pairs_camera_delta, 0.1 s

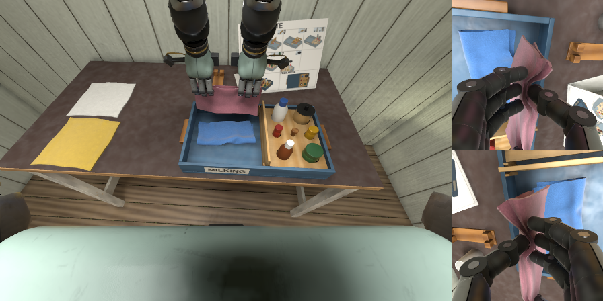R 72 -209 538, 1 29 96, -6 96 -29, 5, tips 0 -8 143, 23 9 145, 0 15 147, -23 8 145. L -71 -216 545, 2 29 96, 6 -96 28, 5, tips 0 9 143, 23 -9 145, 0 -14 146, -23 -10 145. Base. Head 0 58. Camera 1367, 0 -53 -85

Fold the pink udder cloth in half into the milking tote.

R: position x=-1 y=+0 z=+1 grip=-5 thumb thumb_x=+0 thumb_y=+6 thumb_z=-2 index index_x=+0 index_y=-1 index_z=+0 middle middle_x=+0 middle_y=-7 middle_z=-2 ring ring_x=+0 ring_y=+0 ring_z=-1 | L: position x=-1 y=+0 z=+1 grip=-5 thumb thumb_x=+0 thumb_y=-6 thumb_z=-3 index index_x=+0 index_y=+2 index_z=-1 middle middle_x=+0 middle_y=+5 middle_z=-2 ring ring_x=+0 ring_y=+2 ring_z=-1 | base forward=+0 left=+0 turn_left=+0.0
